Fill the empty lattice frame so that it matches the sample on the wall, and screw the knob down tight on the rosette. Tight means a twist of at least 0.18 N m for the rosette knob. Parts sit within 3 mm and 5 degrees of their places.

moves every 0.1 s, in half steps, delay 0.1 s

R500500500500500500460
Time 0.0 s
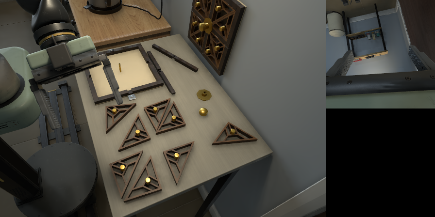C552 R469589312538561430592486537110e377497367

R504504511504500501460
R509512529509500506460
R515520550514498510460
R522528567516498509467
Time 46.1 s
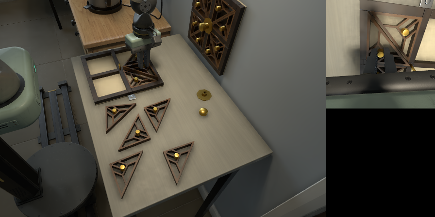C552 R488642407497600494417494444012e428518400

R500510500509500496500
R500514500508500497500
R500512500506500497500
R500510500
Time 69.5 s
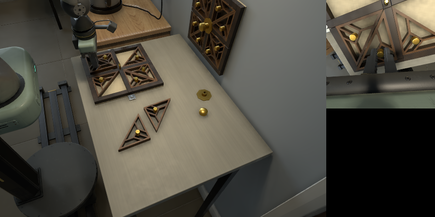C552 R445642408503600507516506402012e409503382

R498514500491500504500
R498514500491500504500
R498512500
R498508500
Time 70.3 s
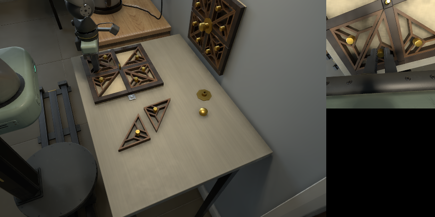C552 R445646409500600500516500401012e413505387

R500502500500500500500
hold
R500496500
R500482500
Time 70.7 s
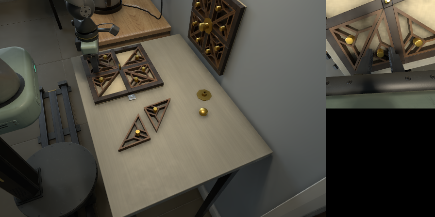C552 R445646409500600500516500401030e413505387

R503468495
R517466472500502500500
R531470448
R544480429500504500500
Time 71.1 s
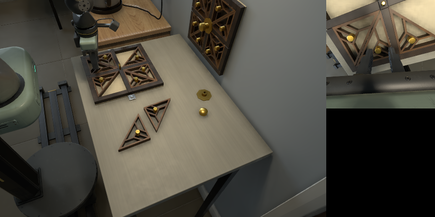C552 R446640406500600500516500401030e409503383

R550488418500504500500
R553492413500504500500
R553494411498504500500
R553498413498504500500
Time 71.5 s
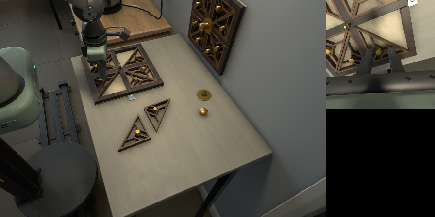C552 R457637389500600501513501401030e410502375

R553500413500504498500
R551500411500504498500
R551502413498504500500
R553504413498506500500
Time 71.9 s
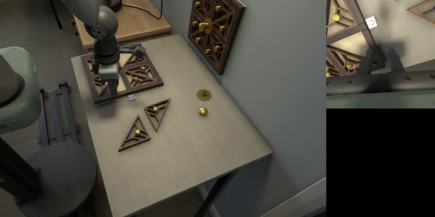C552 R468636369500600501510501401030e416504368

R553506413
R552508415500504498500
R548512420500504500500
R537518436500504500500
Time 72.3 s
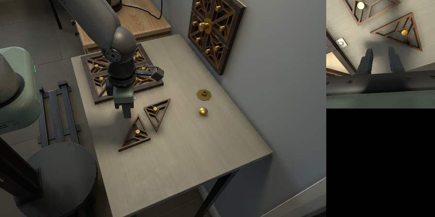C552 R479637352500600500507500400030e425508361

R526522455
R514522477
R505524493
R500524500
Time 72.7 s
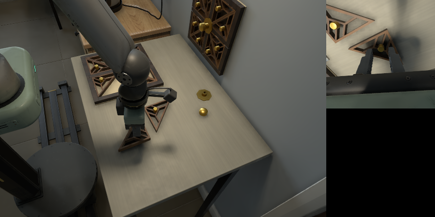C552 R486642339499600501505501400030e432513356

R500522500
R500514500
hold
hold
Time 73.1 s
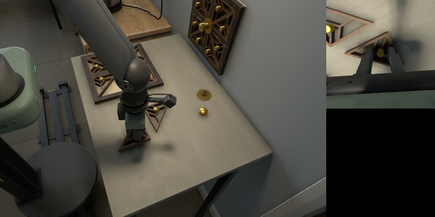C552 R486647339500600500505500400030e435515355

hold
R500500500500500500470
hold
hold
hold
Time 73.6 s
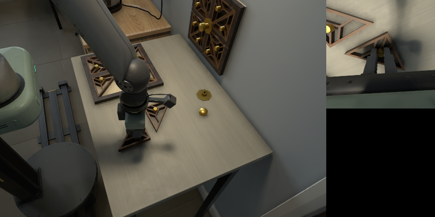C552 R486647339500600500505500400012e435515355

R500488500
R500470500
R494458513
R484458537500502502500
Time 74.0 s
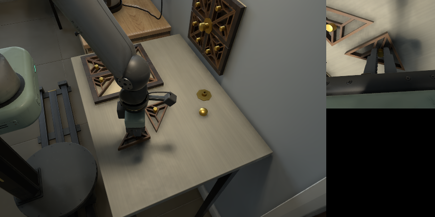C552 R486644339500600500505500400011e433514356

R475464562
R465474578501502504500
R461480584
R461486588503500504500
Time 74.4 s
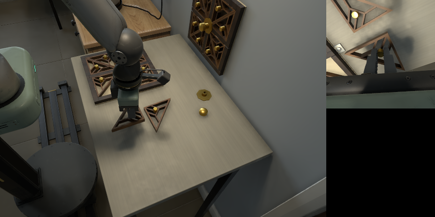C552 R481636351499600500503500400011e424508362

R461490588503502504500
R461494588503502504500
R461496584503502504500
R463500578501502504500
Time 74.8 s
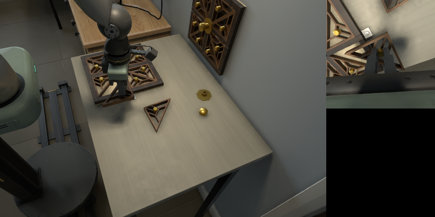C552 R472633371496600502502502400011e417505369

R471504564501500504500
R480508546503500504500
R489508526
R496504511
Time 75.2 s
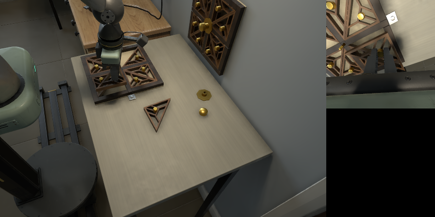C552 R466634384494600502502502400011e415504374

hold
hold
R500516500
R500530500
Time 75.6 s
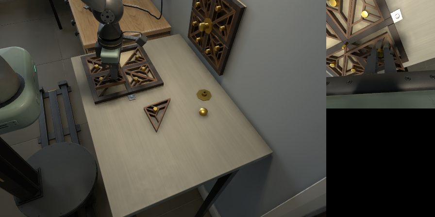C552 R465635387494600503501503400011e415504374

R500532500
R498526498
R500516500
R502508500
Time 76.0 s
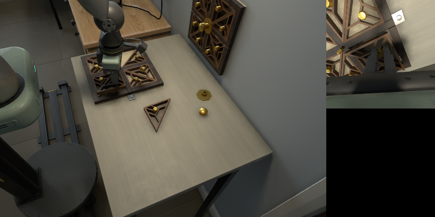C552 R465641387494600503501503400011e421506375

R504504499
R506502497
R504504499497500496500
R502508500496500491500
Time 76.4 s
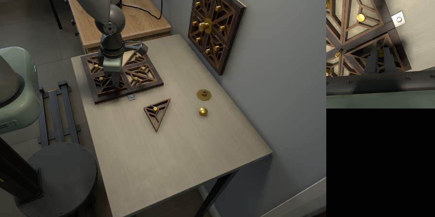C552 R466642386493600503501503400011e422507375

R500512500496500491500
R500512500499500492500
R500512500
R500508500
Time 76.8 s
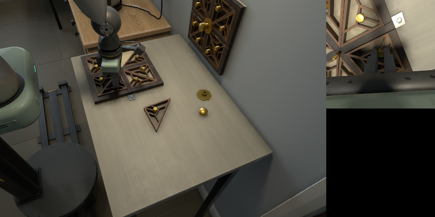C552 R465645386499600501501501400011e422507377

hold
R500502500
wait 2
R500502500498500500519
hold
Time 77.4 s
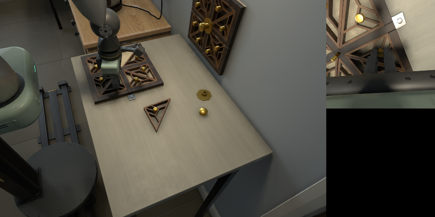C552 R465646386500600501501501400011e423508378

hold
hold
R500490500
R500474500
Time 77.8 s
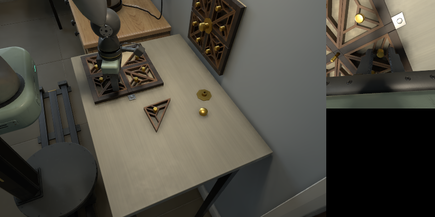C552 R465646386500600500501500400030e423508378

R511464492
R532464476500498500500
R554472460e507502470
R568482449e525510469
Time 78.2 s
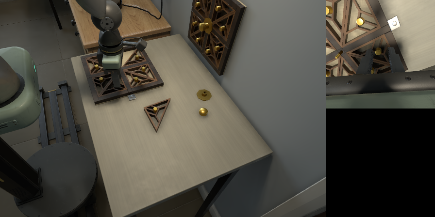C552 R469639384500600500502500400030e419506376

R573492444500498500500e536516475
R575498444e543522478
R575504442e547526477
R573510444500498498500e549528477
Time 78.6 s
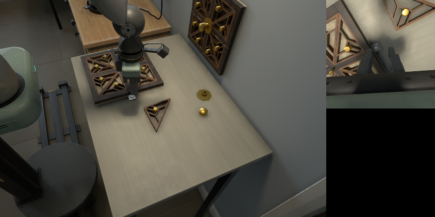C552 R482636374500600500503500400030e426509370

R561516454e545530482
R544524465
R527526479
R511524492
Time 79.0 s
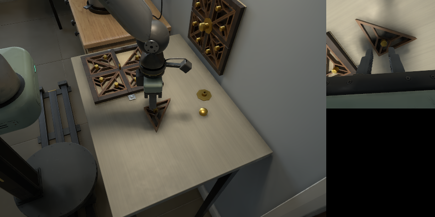C552 R497639363500600500504500400030e436516365

R502524500500498500500
R500524500
R500520500
hold
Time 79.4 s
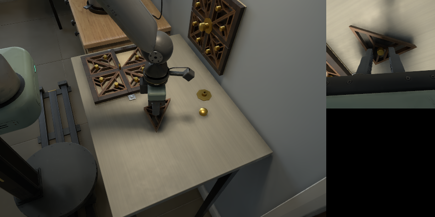C552 R499646361500600500505500400030e440519365

hold
hold
R500500500500500500470
hold
